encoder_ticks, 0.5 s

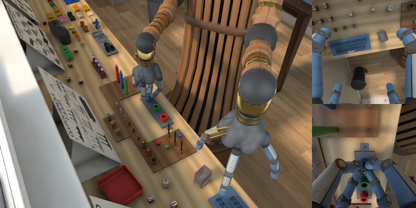R joints 13 -13 -23 109 -5 -97 -92, 431 -142 50, 0 0 -100, -19 98 0, 14, tips 0 -17 180, 17 0 178, 1 17 178, -17 -1 179. L joints 6 36 2 79 -2 -115 82, 766 328 281, 0 0 -100, 0 -100 0, 195, tips 0 110 179, 110 0 179, 0 -110 179, -110 0 179. Torso joints 511. Camera 1302 361 1020, -61 -33 -72, -45 89 -2
2194,1895,1789,3292,1990,948,996,14,0,-17,180,17,0,178,1,17,178,-17,-1,179,2113,2456,2074,2947,2030,742,2978,195,0,110,179,110,0,179,0,-110,179,-110,0,179,511

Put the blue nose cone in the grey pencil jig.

2191,1896,1788,3307,1989,932,998,31,0,-25,179,25,0,179,0,25,179,-23,0,179,2113,2456,2074,2948,2030,742,2978,195,0,110,179,110,0,179,0,-110,179,-110,0,179,511
